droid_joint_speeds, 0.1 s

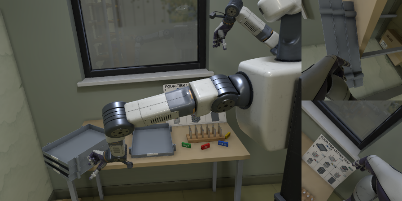R joints 95 12 -50 81 51 -112 50, 608 -47 553, 0 0 -100, 100 0 0, 96, tips 15 -12 123, 21 106 124, 4 106 125, -13 107 122, -28 104 102. L joints 28 83 -79 84 -12 -44 71, 396 725 61, -6 78 -62, -100 -8 -1, 71, tips 15 12 123, 15 -105 124, 6 -43 74, -10 -40 66, -22 -39 59. Torso joints 755. Base. Camera -581 562 761, 92 -15 -36, -19 -98 -8

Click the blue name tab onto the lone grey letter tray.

[-0.01, 0.01, 0.01, 0.01, 0.00, 0.00, 0.00, 0.00, 0.000, 0.000, 0.000, 0.000, 0.000, 0.000, 0.000, 0.000, 0.000, 0.000, 0.000, 0.000, 0.000, 0.000, 0.000, 0.00, 0.09, 0.06, 0.62, 0.14, -0.24, -0.16, 0.27, 0.000, 0.000, 0.000, 0.000, 0.000, 0.000, 0.000, 0.000, 0.000, 0.000, 0.000, 0.000, 0.000, 0.000, 0.000, 0.000, 0.000, 0.000, 0.00]
